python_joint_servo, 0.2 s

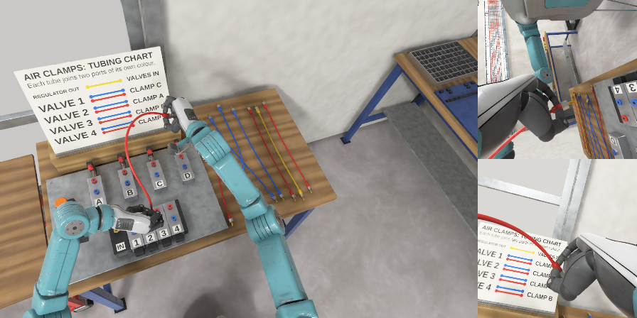R joints 89 12 -30 71 25 -65 49, 763 -123 366, 55 43 -71, 83 -27 49, 2, tips 18 35 106, 18 58 108, 6 45 62. L joints 77 15 -35 87 98 -83 -95, 541 -17 247, 47 -62 -63, 75 65 -8, 1, tips 19 -35 106, 20 -58 107, 6 -45 63. Torso joints 236. Base. Camera 192 -6 1125, 41 -30 -86, -40 -91 12
right.servo_j([1.562, 0.215, -0.523, 1.234, 0.431, -1.140, 0.858])
right.gripper.move(0.002)
right.move_thumb(0.018, 0.035, 0.106)
right.move_index(0.018, 0.058, 0.108)
right.move_middle(0.006, 0.045, 0.062)
left.servo_j([1.349, 0.269, -0.605, 1.519, 1.706, -1.442, -1.652])
left.gripper.move(0.001)
left.move_thumb(0.019, -0.035, 0.106)
left.move_index(0.020, -0.058, 0.107)
left.move_middle(0.006, -0.045, 0.063)
torso.move(0.236)
base.move(0.000, 0.000, 0.000)

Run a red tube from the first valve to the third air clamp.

right.servo_j([1.483, 0.215, -0.559, 1.300, 0.320, -1.127, 1.072])
right.gripper.move(0.000)
right.move_thumb(0.019, 0.042, 0.103)
right.move_index(0.020, 0.049, 0.103)
left.servo_j([1.313, 0.294, -0.581, 1.503, 1.723, -1.443, -1.740])
left.gripper.move(0.000)
left.move_thumb(0.020, -0.043, 0.102)
left.move_index(0.020, -0.050, 0.103)
